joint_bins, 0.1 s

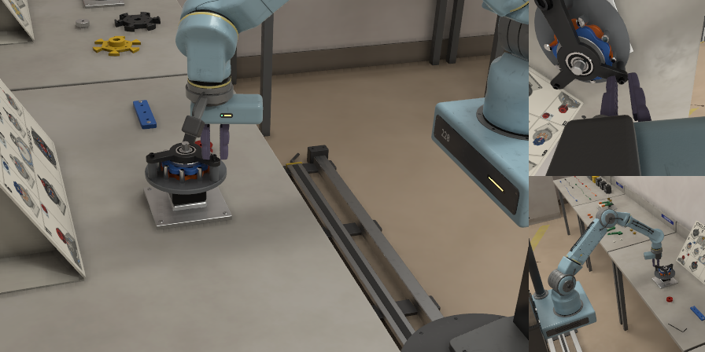R joints -19 49 -22 84 5 60 80, 648 65 116, 0 0 -100, -96 26 0, 15. Torso joints 530. Base. Camera 921 1213 743, -26 -83 -49, -96 29 2

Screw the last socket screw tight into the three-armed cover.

132 127 136 128 121 127 105 52 128 128 128 128
